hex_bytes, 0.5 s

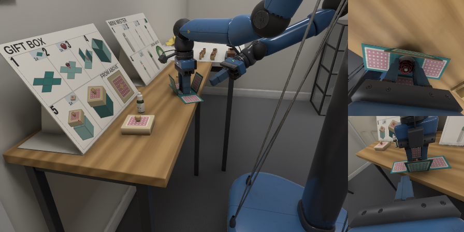R 147 310 899, -82 43 -38, -41 3 91, 0. L 33 339 900, 1 100 1, -28 -1 96, 37. Base. Camera 354, -1 45 89, 100 2 0

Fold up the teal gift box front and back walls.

8098A185A5F383989AFFF800800800800800800AB3800800800
